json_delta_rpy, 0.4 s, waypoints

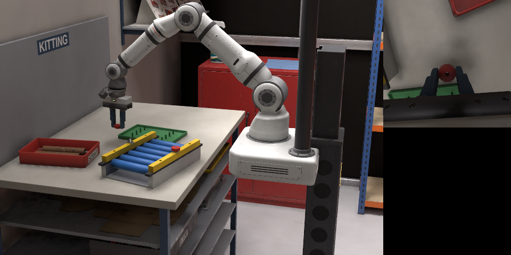R 669 -20 94, 1 1 -100, 99 -17 1, 31. Base. Camera -233 2004 780, 27 -91 -30, -96 -28 0

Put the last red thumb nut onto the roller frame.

{"arm": {"position": {"x": -38.9, "y": 61.6, "z": 50.0}, "rotation": {"roll": -0.1, "pitch": 0.2, "yaw": 14.7}, "grip": 0.18}, "base": {"forward": -0.2, "left": 0.0, "turn_left": 0.0}}
